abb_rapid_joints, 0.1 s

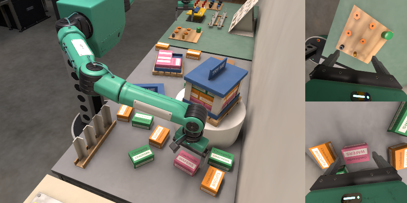R joints 89 43 -100 46 -83 82 -73, 747 -512 60, 0 0 -100, -97 24 0, 101. L joints 99 99 -94 110 90 -95 -59, 397 597 141, -1 1 -100, 94 34 0, 103. Torso joints 587. Base. Camera 813 -1029 778, -29 70 -66, 92 38 0
T_ROB_R: MoveAbsJ [89.2,43.1,-100.0,46.2,-83.2,81.7,-73.4], vmax, fine, tool0;
T_ROB_R: g_MoveTo 101.4;
T_ROB_L: MoveAbsJ [99.1,98.7,-94.2,110.2,89.9,-95.3,-58.7], vmax, fine, tool0;
T_ROB_L: g_MoveTo 103.2;
Set_torso [587.0];
Set_base [0.0,0.0,0.0];

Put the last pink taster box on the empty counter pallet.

T_ROB_R: MoveAbsJ [88.1,43.0,-100.0,46.0,-83.2,80.6,-73.5], vmax, fine, tool0;
